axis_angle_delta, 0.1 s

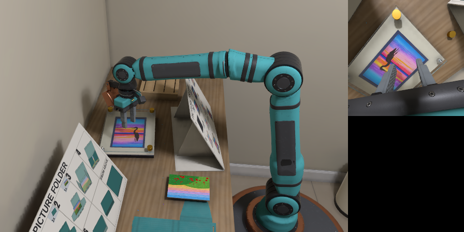R 578 423 120, -10 7 -99, -29 95 10, 43. Base. Camera -342 1015 1001, 59 -53 -61, -65 -76 4

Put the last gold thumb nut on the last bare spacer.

position: -3.4 7.2 -0.7; rotation: 0.19 0.38 -0.90 8.3; gripper: 4.0
base: 0.0 0.0 0.0
